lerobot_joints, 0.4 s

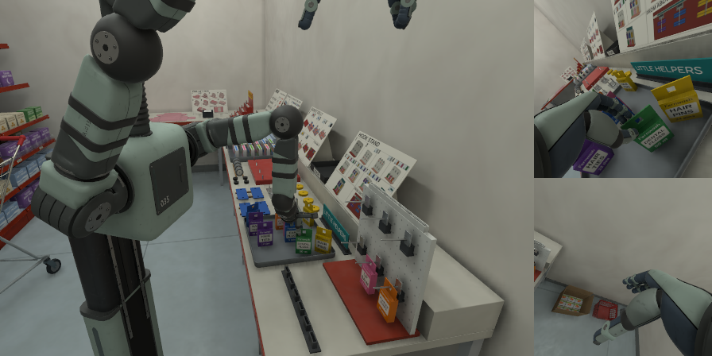R joints 155 -2 0 25 29 -93 -27, 527 -212 1554, 0 0 -100, 100 0 0, 81, tips 13 -10 103, 18 89 104, 3 89 105, -11 90 102. L joints 110 0 4 118 50 5 113, 380 377 919, 19 17 -97, 21 -97 -13, 18, tips 13 -24 105, 20 -54 105, 5 -55 106, -8 -34 55. Torso joints 841. Base. Camera 545 -596 1523, -26 89 -38, 96 28 0
{"right_j1.pos": 154.5, "right_j2.pos": -2.4, "right_j3.pos": -0.4, "right_j4.pos": 24.8, "right_j5.pos": 28.7, "right_j6.pos": -93.0, "right_j7.pos": -26.7, "right_grip.pos": 100, "right_thumb_x.pos": 12.5, "right_thumb_y.pos": -10.3, "right_thumb_z.pos": 103.3, "right_index_x.pos": 17.8, "right_index_y.pos": 89.0, "right_index_z.pos": 104.3, "right_middle_x.pos": 3.3, "right_middle_y.pos": 89.5, "right_middle_z.pos": 105.3, "right_ring_x.pos": -10.6, "right_ring_y.pos": 89.9, "right_ring_z.pos": 102.2, "left_j1.pos": 110.2, "left_j2.pos": 0.0, "left_j3.pos": 3.7, "left_j4.pos": 117.7, "left_j5.pos": 50.0, "left_j6.pos": 5.3, "left_j7.pos": 112.9, "left_grip.pos": 22, "left_thumb_x.pos": 12.5, "left_thumb_y.pos": -24.2, "left_thumb_z.pos": 104.6, "left_index_x.pos": 19.8, "left_index_y.pos": -54.1, "left_index_z.pos": 105.2, "left_middle_x.pos": 5.5, "left_middle_y.pos": -54.9, "left_middle_z.pos": 105.5, "left_ring_x.pos": -8.5, "left_ring_y.pos": -33.8, "left_ring_z.pos": 55.2, "t1.pos": 840.6, "forward.pos": 0.0, "left.pos": 0.0, "turn_left.pos": 0.0}

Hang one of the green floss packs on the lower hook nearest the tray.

{"right_j1.pos": 154.5, "right_j2.pos": -2.4, "right_j3.pos": -0.4, "right_j4.pos": 24.8, "right_j5.pos": 28.7, "right_j6.pos": -93.0, "right_j7.pos": -26.7, "right_grip.pos": 100, "right_thumb_x.pos": 12.5, "right_thumb_y.pos": -10.2, "right_thumb_z.pos": 103.3, "right_index_x.pos": 17.8, "right_index_y.pos": 89.0, "right_index_z.pos": 104.3, "right_middle_x.pos": 3.3, "right_middle_y.pos": 89.5, "right_middle_z.pos": 105.3, "right_ring_x.pos": -10.6, "right_ring_y.pos": 89.9, "right_ring_z.pos": 102.2, "left_j1.pos": 110.2, "left_j2.pos": 0.0, "left_j3.pos": 3.7, "left_j4.pos": 117.7, "left_j5.pos": 50.0, "left_j6.pos": 5.3, "left_j7.pos": 112.9, "left_grip.pos": 11, "left_thumb_x.pos": 12.5, "left_thumb_y.pos": -30.2, "left_thumb_z.pos": 104.6, "left_index_x.pos": 19.8, "left_index_y.pos": -49.2, "left_index_z.pos": 105.2, "left_middle_x.pos": 5.5, "left_middle_y.pos": -48.9, "left_middle_z.pos": 105.5, "left_ring_x.pos": -8.5, "left_ring_y.pos": -33.7, "left_ring_z.pos": 55.3, "t1.pos": 840.5, "forward.pos": 0.0, "left.pos": 0.0, "turn_left.pos": 0.0}
